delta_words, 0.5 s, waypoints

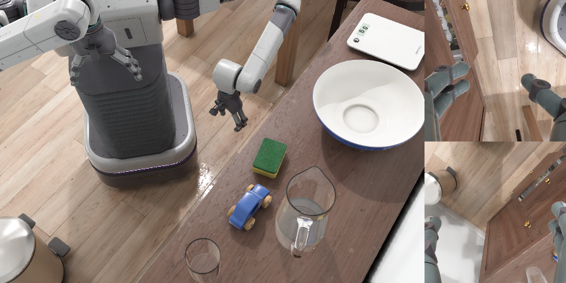R -279 793 698, 0 100 0, 99 0 16, 126, tips 0 -75 146, 12 74 147, -12 74 147. L 16 1239 886, 4 100 2, -66 1 75, 62, tips 0 40 145, 12 -39 147, -12 -39 147. Camera 1734, -3 84 54, 100 4 0

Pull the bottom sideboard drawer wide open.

R down 2 tipaway 0 L right 44 down 52 near 2 cw 2 tipleft 1 open 1t500500500i500500500m500500500
